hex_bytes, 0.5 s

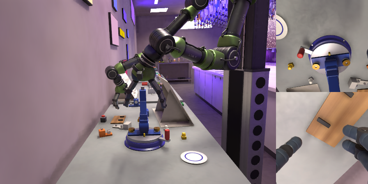R -119 330 1321, -2 100 -4, -81 -4 -58, 57, tips 0 -38 145, 12 37 147, -12 37 147. L 17 182 754, 0 100 0, -96 0 28, 126, tips 0 75 145, 12 -74 147, -12 -74 147. Base. Camera 415, -1 18 98, 100 4 0

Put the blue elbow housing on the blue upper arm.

5E56BE8587ED7D7C928AC8008008008008008008008008007FD8027FF800800800000800800800800800800800800800800800800
